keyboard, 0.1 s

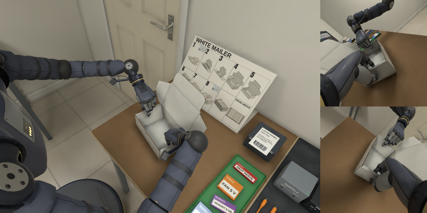R 53 726 420, 1 100 3, -49 -2 87, 0, tips 16 37 121, 17 55 121, 6 46 60, -10 43 56, -22 41 51. L -56 710 594, 16 95 -26, -51 31 80, 7, tips 16 -31 123, 16 -62 125, 6 -44 66, -10 -42 58, -22 -41 53. Base. Camera 1569, 1 75 67, 100 -1 0

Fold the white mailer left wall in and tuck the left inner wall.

L> d3 r5 s3 k3 l2 x2 thumb 0 -2 -1 index -1 2 0
